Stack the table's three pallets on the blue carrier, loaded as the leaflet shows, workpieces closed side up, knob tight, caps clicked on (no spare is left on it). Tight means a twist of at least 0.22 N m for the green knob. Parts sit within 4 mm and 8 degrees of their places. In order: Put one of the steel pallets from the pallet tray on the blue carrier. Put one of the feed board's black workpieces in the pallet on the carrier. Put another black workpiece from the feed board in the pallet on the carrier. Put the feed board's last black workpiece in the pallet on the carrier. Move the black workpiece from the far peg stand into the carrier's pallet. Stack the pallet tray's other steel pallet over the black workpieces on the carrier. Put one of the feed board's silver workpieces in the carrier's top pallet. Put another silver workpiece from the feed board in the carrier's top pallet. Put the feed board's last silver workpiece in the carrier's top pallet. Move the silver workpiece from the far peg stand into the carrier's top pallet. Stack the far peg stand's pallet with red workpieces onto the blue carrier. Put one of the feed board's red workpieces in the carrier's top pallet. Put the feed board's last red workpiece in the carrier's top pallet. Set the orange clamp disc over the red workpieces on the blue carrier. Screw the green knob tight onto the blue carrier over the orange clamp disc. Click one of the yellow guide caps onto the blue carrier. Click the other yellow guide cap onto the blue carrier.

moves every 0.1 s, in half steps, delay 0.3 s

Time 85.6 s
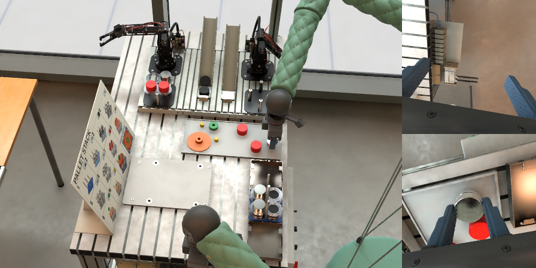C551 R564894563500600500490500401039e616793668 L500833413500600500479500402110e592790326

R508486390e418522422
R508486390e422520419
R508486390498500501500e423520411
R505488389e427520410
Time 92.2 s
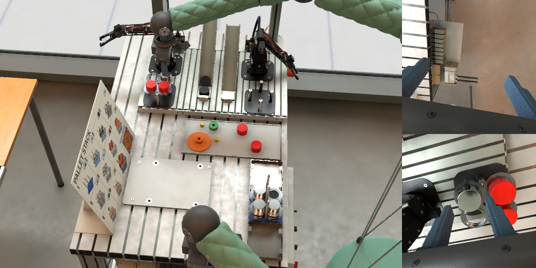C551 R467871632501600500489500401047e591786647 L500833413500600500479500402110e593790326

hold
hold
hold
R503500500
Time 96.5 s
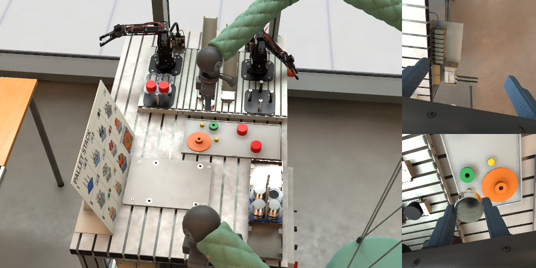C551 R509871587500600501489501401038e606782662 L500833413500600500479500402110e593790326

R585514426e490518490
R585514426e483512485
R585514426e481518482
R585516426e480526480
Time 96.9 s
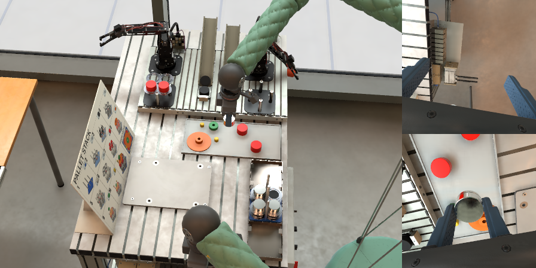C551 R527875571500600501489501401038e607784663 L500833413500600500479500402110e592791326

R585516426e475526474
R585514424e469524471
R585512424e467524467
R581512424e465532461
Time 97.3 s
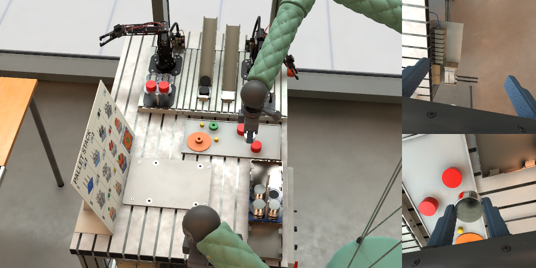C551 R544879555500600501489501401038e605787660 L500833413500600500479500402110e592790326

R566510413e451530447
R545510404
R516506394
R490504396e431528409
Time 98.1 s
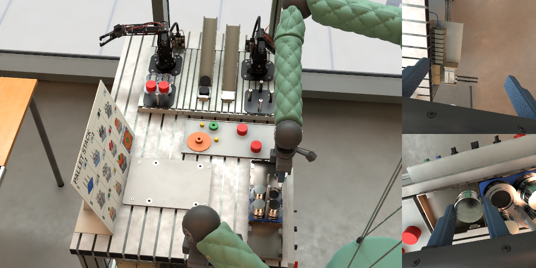C551 R566884517501600501489501401038e585798637 L500833413500600500479500402110e592790326

R499510498
hold
hold
hold
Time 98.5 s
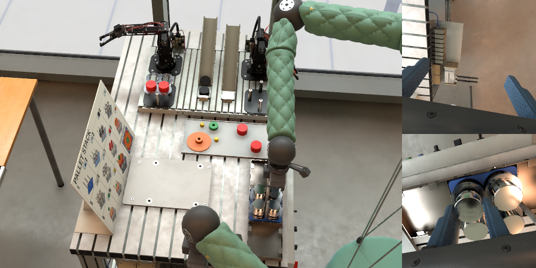C551 R560887507500600500489500401038e579801628 L500833413500600500479500402110e592790326

R503502500
R504504502
R505506504
R502508503
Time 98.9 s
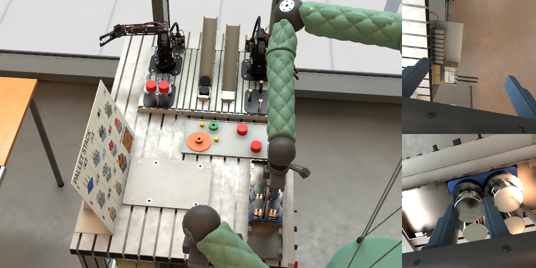C551 R560888506500600500489500401038e579802627 L500833413500600500479500402110e592790326

hold
hold
hold
R502500503
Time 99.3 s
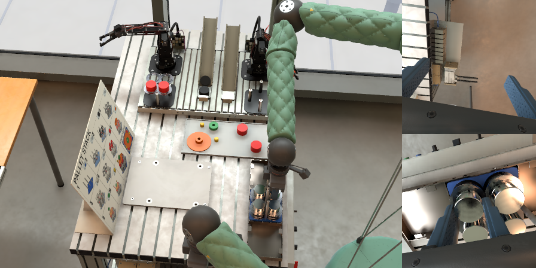C551 R560889507500600500489500401038e579802628 L500833413500600500479500402110e592790326

R502496503
R502496506
hold
R502502503
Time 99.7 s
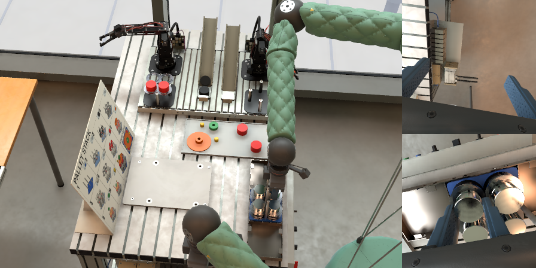C551 R560889507500600500489500401038e579802628 L500833413500600500479500402110e592790326

R503506500
hold
hold
hold
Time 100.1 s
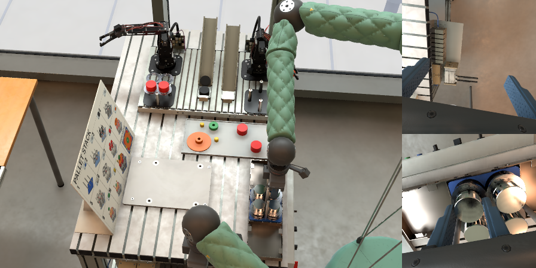C551 R560889507500600500489500401038e579802628 L500833413500600500479500402110e592790326

hold
R503500500
R503496500
hold
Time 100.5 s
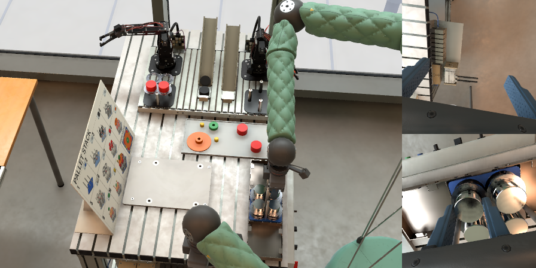C551 R560889507500600501489501401038e579802627 L500833413500600500479500402110e592790326

R504498499
R504502499
R503504500
R501504502
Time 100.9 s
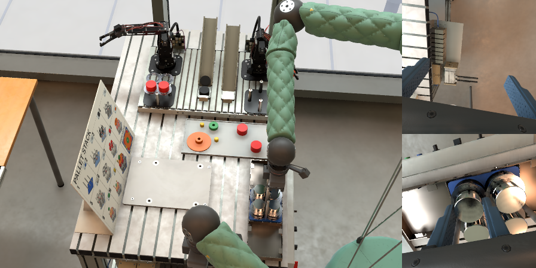C551 R560889507500600500489500401038e579802628 L500833413500600500479500402110e592790326

hold
hold
R501498502
hold
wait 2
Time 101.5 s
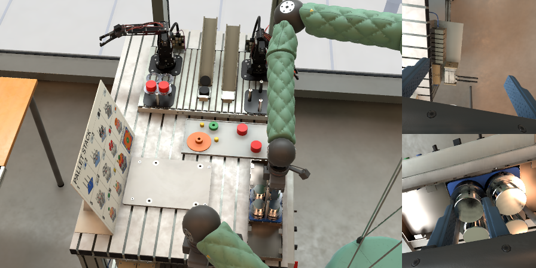C551 R560890507500600500489500401038e579803627 L500833413500600500479500402110e592790326

R504498502500500500514
R504498502500500500507
hold
hold
hold
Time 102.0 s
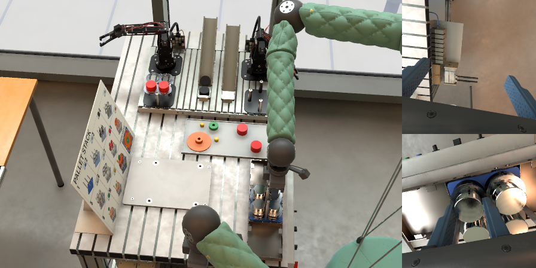C551 R560890507500600500489500401039e579803628 L500833413500600500479500402110e592790326

R504486499
R508470501
R516458523
R525454554500500500535
R521462585e545468574
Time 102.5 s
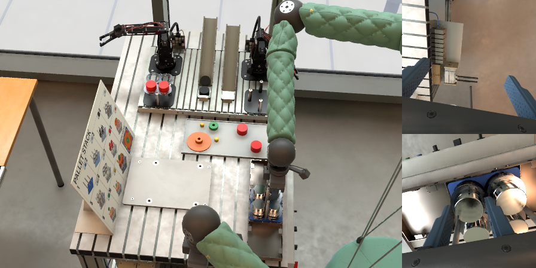C551 R561888507500600500489500401045e579802628 L500833413500600500479500402110e592790326

R508480605e557470583
R477488604e555474574
R442488588e539476550
R418486577e526476533
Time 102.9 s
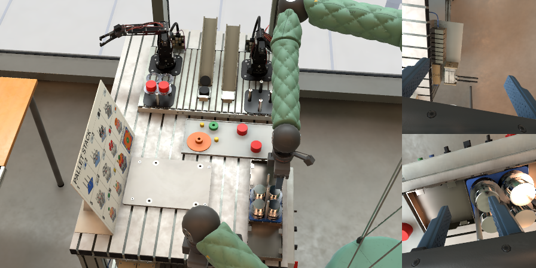C551 R564881517500600500489500401067e585797638 L500833413500600500479500402110e592790326

R413488570e517480522
R413486570e514482517
R414486572e511486514
R412488576e507490509
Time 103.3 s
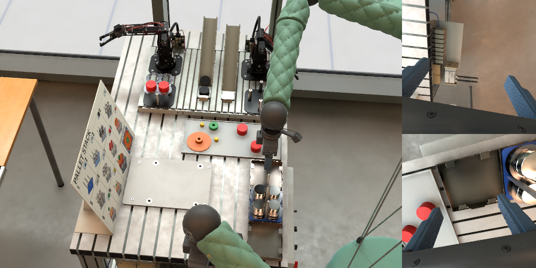C551 R554879536500600500489500401080e595791651 L501833413500600500479500402110e592790326

R411486577e502492503
R409486576e495490496
R408484574
R408486574
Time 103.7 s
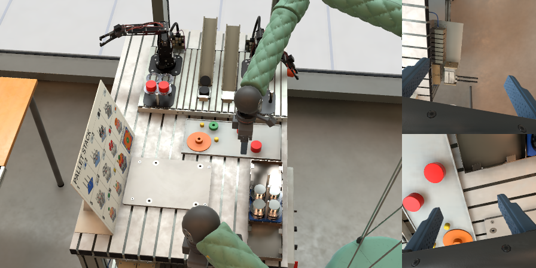C551 R535877551501600500489500401080e599787655 L500833413500600500479500402110e592790326

R411484575
R414488575e481498482
R414486575e478496479
R414484572e475500474
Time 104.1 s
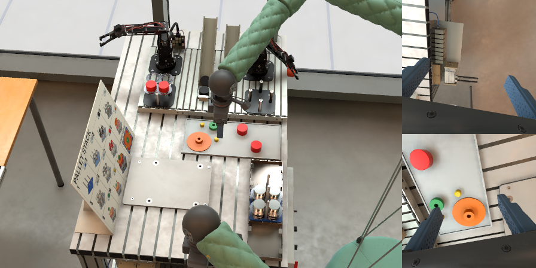C551 R512874569501600500489500401080e599785656 L500833413500600500479500402110e592791326

R413484570e470506468
R413486570e465512461
R414486575e462510458
R417486575e457510452
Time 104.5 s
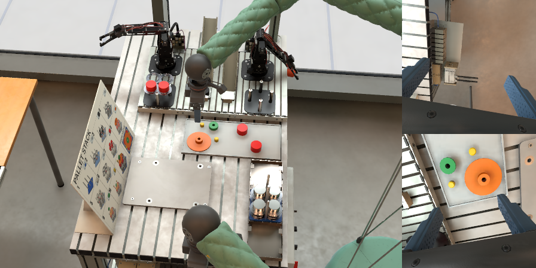C551 R496871582501600500489500401080e597783653 L500833413500600500479500402110e592790326

R418484577e457512448
R419482578e450512440
R423486583e451518434
R430494580e445524426
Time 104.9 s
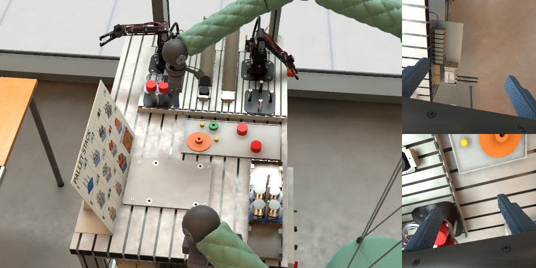C551 R475869600501600500489500401080e589784646 L500833413500600500479500402110e593790326

R440510570e446530418
R460524549
R484530522
R499522506
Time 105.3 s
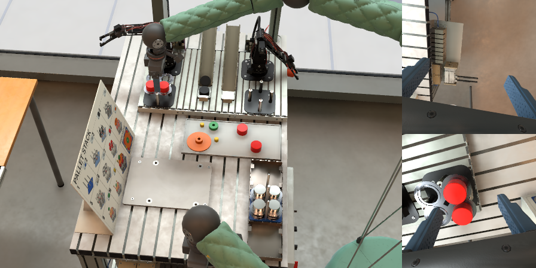C551 R460867614501600500489500401080e583785638 L500833413500600500479500402110e593790326

hold
hold
hold
R500508500
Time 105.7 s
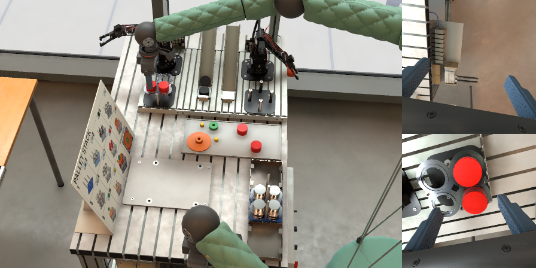C551 R454872621501600500489500401080e579789632 L500833413500600500479500402110e593790326

R498520497
R498536497
R502542499
R504534502
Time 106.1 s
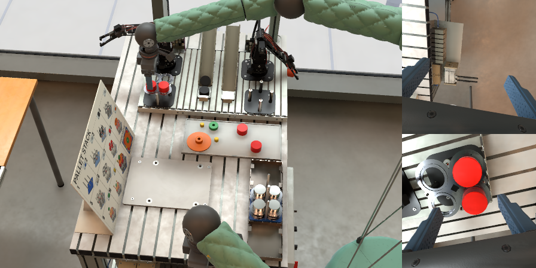C551 R454874621500600500489500401080e579791630 L501833413500600500479500402110e593790326

R506522501
hold
hold
R503496500
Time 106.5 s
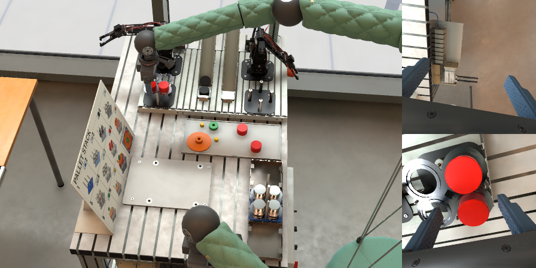C551 R453882620501600500489500401080e578796627 L500833413500600500479500402110e593790326

R503498500498498501460
R503498500498498501460
R504496502500500500460
R504496502500500500490
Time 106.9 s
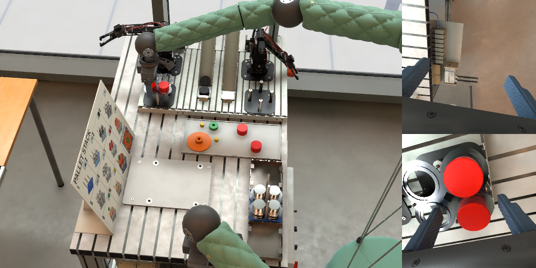C551 R454883620500600500489500401080e578796627 L500833413500600500479500402110e593790326

R504496502500500500490
R504496502500500500490
hold
hold
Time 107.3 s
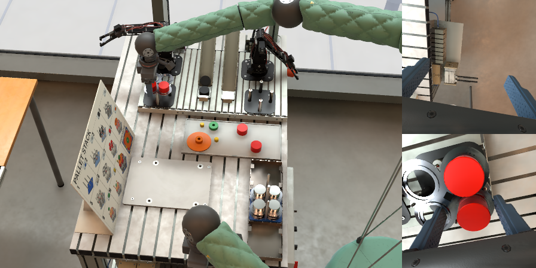C551 R453883620500600500490500400070e578796628 L500833413500600500479500402110e593790326

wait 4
R506494501
hold
hold
hold
R503482500
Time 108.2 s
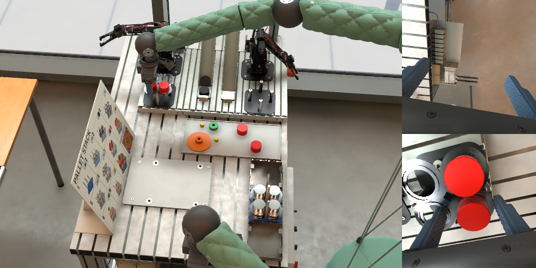C551 R454883620500600500490500400070e578796628 L500833413500600500479500402110e593790326

R504466499e482492474
R509444493e489476489
R519432482
R538444455
R560470428
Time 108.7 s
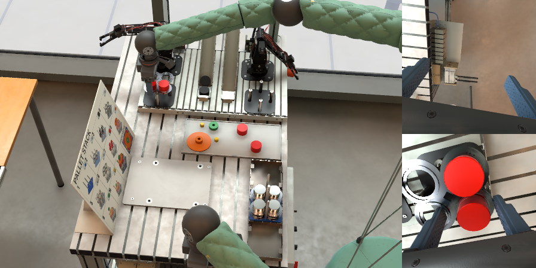C551 R454880620500600500490500400070e578794629 L500833413500600500479500402110e593790326

R571488412e514494522
R571492409e511494514
R570494410e505500506
R571496409e502504503
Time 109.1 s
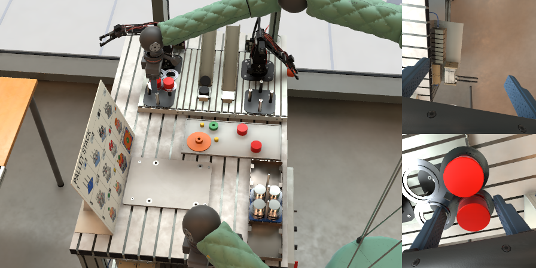C551 R463870608500600500490500401070e585786640 L501833413500600500479500402110e593790326

R571496409e500504500
R571496409e496506495
R571494406e493506491
R571492409e491504489
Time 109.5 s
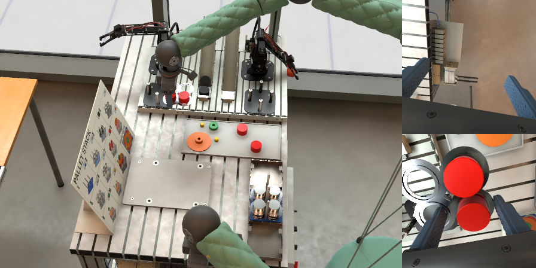C551 R477869589500600500490500401070e589784645 L500833413500600500479500402110e593790326

R572492411e490506487
R572494413e488508484
R572496411e480502478
R571494409
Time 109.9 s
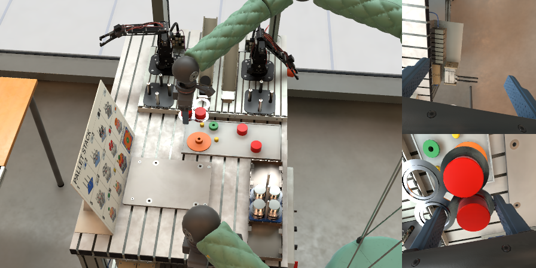C551 R491868570500600500490500400070e590783646 L500833413500600500479500402110e593790326

R570492407
R568490409
R571496409
R572496411e470510458
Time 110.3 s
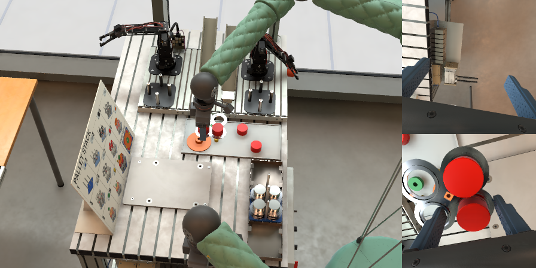C551 R504868553500600500490500401070e588782645 L501833413500600500479500402110e592791326

R572494411e468506456
R569494413e467506455
R571500412
R568498411
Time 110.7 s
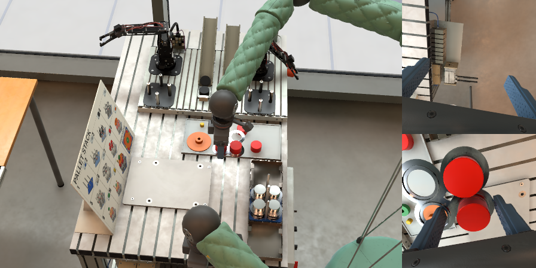C551 R519867534500600500490500401070e584783639 L500833413500600500479500402110e592790326

R568498411
R571498412e465514439
R564496422e466508437
R554498435
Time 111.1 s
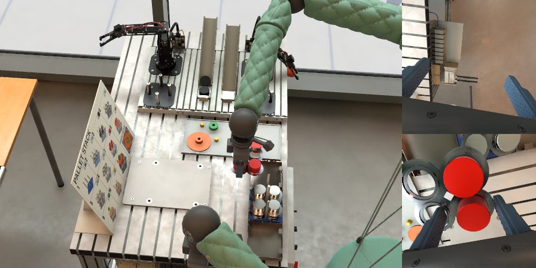C551 R533867515500600500490500401070e578784630 L500833413500600500479500402110e592791326

R536508459
R516512482
R508510497
hold
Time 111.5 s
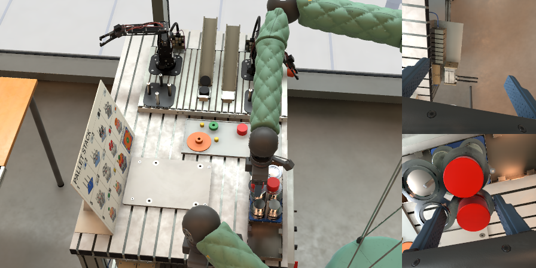C551 R546868498500600500490500400070e571786619 L500833413500600500479500402110e592790326

hold
hold
R503498500
R501502502
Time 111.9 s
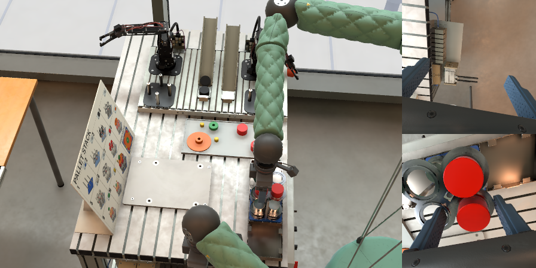C551 R548870495500600500490500401070e571788617 L500833414500600500479500402110e592790326

R501510502
R502520503
R502528503
R501536502
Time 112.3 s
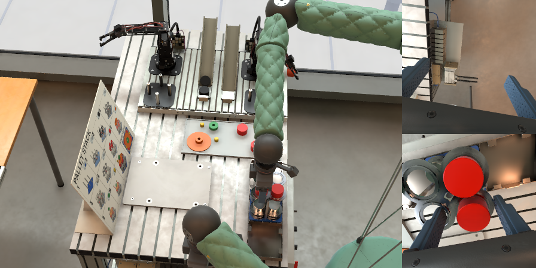C551 R548870495500600500490500400070e571788617 L500833413500600500479500402110e592790326

R503544500
R503546500e499532486
R503538500e497522487
R503524500
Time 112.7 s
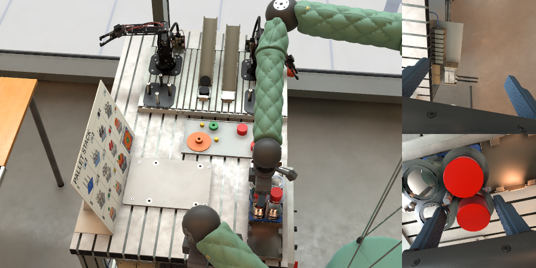C551 R548878496501600500490500400070e571794616 L500833413500600500479500402110e592790326

R504510502
R502500503
hold
hold
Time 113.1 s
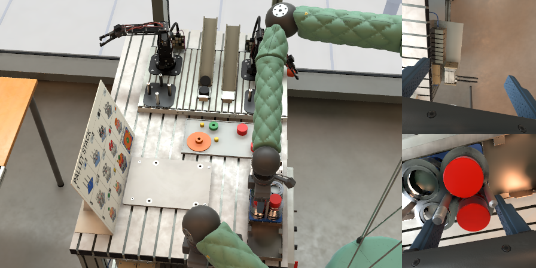C551 R548886495500600500490500400070e571797615 L500833413500600500479500402110e592790326

R501500502
R501504502500500500514
R503502500500500500509
hold
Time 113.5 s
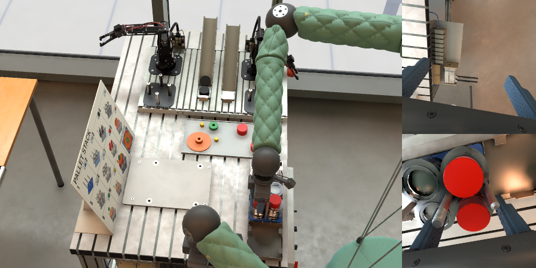C551 R548886496500600500490500400070e571797615 L500833413500600500479500402110e592790326

hold
hold
hold
R501494502
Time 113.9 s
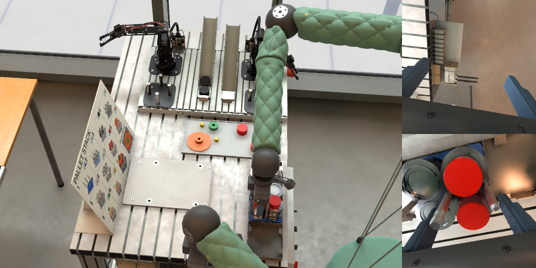C551 R548887495500600500490500400079e571798615 L500833413500600500479500402110e592790326

R500480503
R499462506
R497442525
R497434551500500500475e515460542
R500452584e532466567
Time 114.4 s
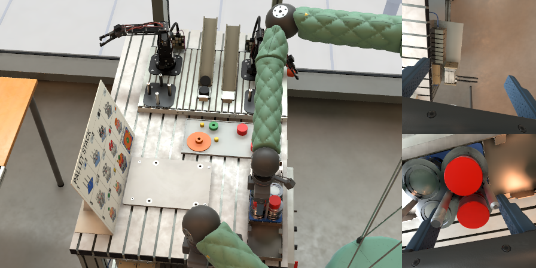C551 R547885496500600500490500400079e571797615 L500833413500600500479500402110e592790326

R502480607e547480583
R501496621e557490590
R498502621e558492581
R495508618e560494577
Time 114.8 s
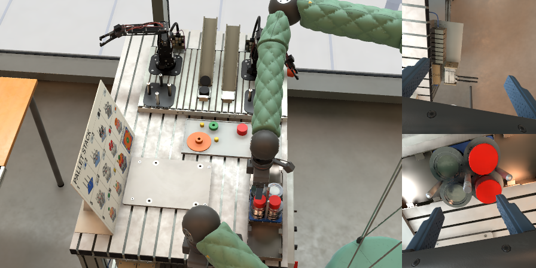C551 R546874508500600500490500400056e578788630 L500833413500600500479500402110e592790326

R493514615e560498570
R491520611e559506563
R487526614e560504560
R487528614e556502553
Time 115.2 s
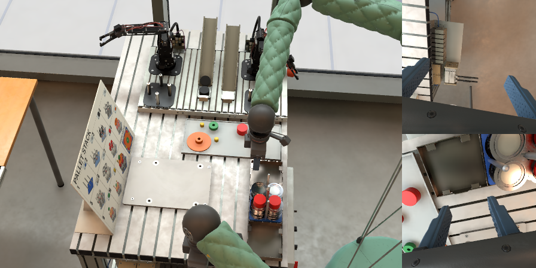C551 R545875533500600500490500400054e592786649 L500833414500600500479500402110e592790326

R486528615e554502547
R486526615
R486528612501502502500
R489536600
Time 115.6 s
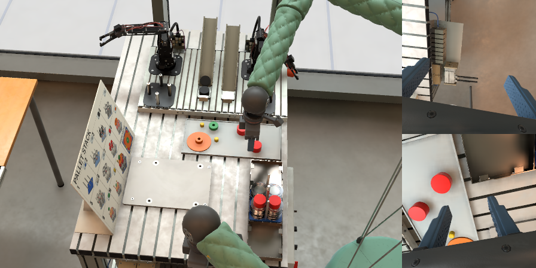C551 R543880554501600500490500400054e603786659 L500833413500600500479500402110e592791326

R492540580e524512514
R497540545
R501532517
R502518503
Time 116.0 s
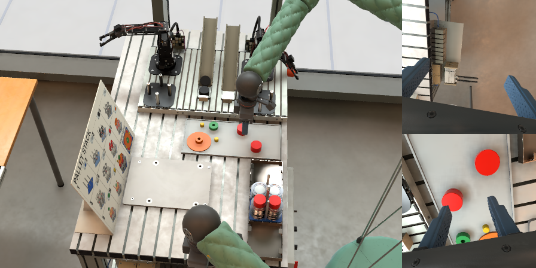C551 R539887577500600500489500401054e615787668 L501833413500600500479500402110e592790326

R501504502
hold
hold
R502510503
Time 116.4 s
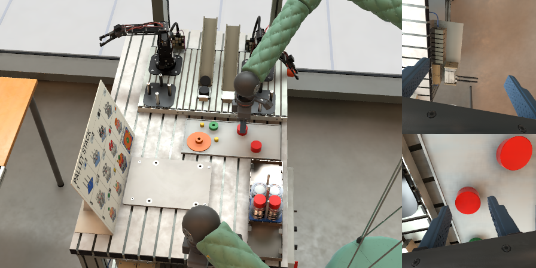C551 R539895583500600500489500401054e617789669 L500833413500600500479500402110e592790326

R501522504
R501528504
R502524503
R504514502
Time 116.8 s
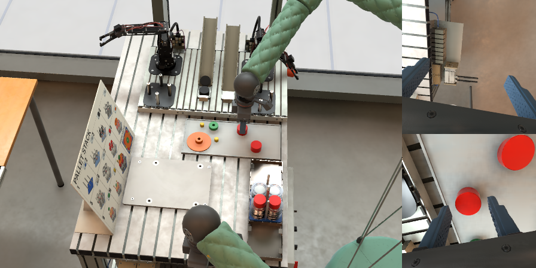C551 R539896583500600500489500401054e617790669 L500833413500600500479500402110e592790326

R503502500
hold
R503496500500500500460
R501498502500500500460
